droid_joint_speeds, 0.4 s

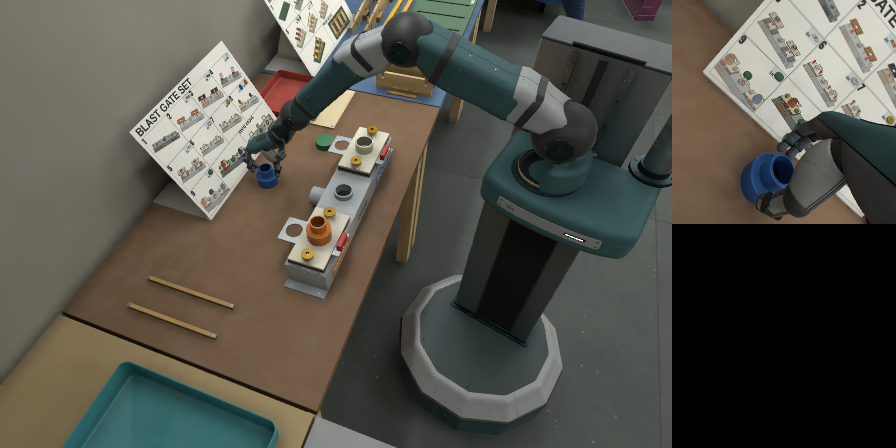R joints 76 61 78 5 -1, 240 -666 868, -1 0 -100, 25 -97 -1, 56, tips 15 11 124, 24 83 126, 6 83 125. Torso joints 705. Base. Camera 865 100 1801, -48 -40 -78, -60 80 -4

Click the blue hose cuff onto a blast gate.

[0.00, 0.00, 0.00, 0.00, 0.00, 0.57, 0.000, 0.018, 0.000, 0.000, -0.023, 0.000, 0.000, -0.023, 0.000, 0.000, 0.000, 0.000, 0.000]
